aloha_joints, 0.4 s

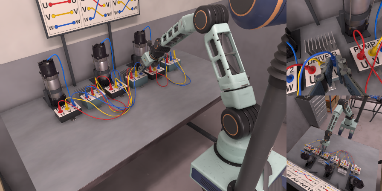R joints 18 35 7 94 17 9 -27, 735 -134 96, 68 -5 -73, -6 -100 2, 11. Torso joints 244. Base. Camera -204 596 715, 65 -51 -56, -63 -77 -4
[0.316, 0.615, 0.119, 1.636, 0.304, 0.164, -0.478, 0.08, 0.244, 0.000, 0.000, 0.000]

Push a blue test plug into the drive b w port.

[0.328, 0.634, 0.136, 1.646, 0.304, 0.136, -0.487, 0.00, 0.243, 0.000, 0.000, 0.000]
